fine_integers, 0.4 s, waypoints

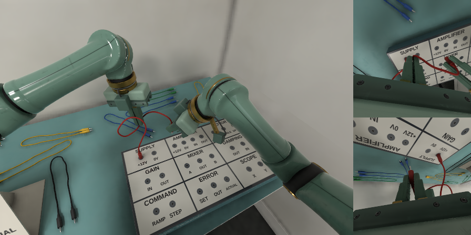R 518 -35 161, 35 51 -79, -83 56 0, 10. L 541 65 177, -7 -12 -99, -27 -95 14, 2. Base. Head -7 45. Camera 200 -10 525, 70 -9 -71, -12 -99 0
51776,-3476,16130,-11773,22313,4080,1027,54090,6499,17650,29817,-4115,-779,212,0,0,0,-1226,7925

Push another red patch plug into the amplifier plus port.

51349,-4162,11908,-11817,22435,4070,0,55000,7249,11329,30961,-4130,-1789,0,4,-11,-1,-1226,7925
